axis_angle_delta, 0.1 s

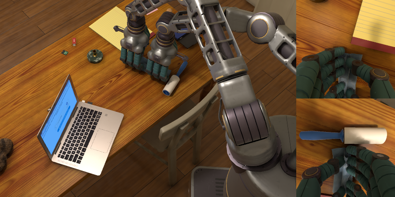R 589 471 28, 0 2 -100, -91 42 1, 2, tips 0 -15 230, 37 14 234, 0 15 234, -37 14 234. L 650 598 29, -1 -1 -100, 90 -43 -1, 2, tips 0 14 230, 37 -15 234, 0 -16 234, -37 -14 234. Camera -635 497 1679, 54 2 -84, 6 -100 2

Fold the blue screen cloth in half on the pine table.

right position: 0.2 -0.2 -0.3; rotation: -0.74 -0.67 0.09 0.3; gripper: 1.5; thumb: 0.0 -0.9 0.2; index: 0.0 0.6 0.1; middle: 0.0 0.4 0.2; ring: 0.0 0.6 0.1
left position: 0.2 -0.1 -0.3; rotation: -0.59 -0.80 -0.10 0.2; gripper: 1.6; thumb: 0.0 1.1 0.3; index: 0.0 -0.4 0.1; middle: 0.0 -0.5 0.1; ring: 0.0 -0.5 0.1
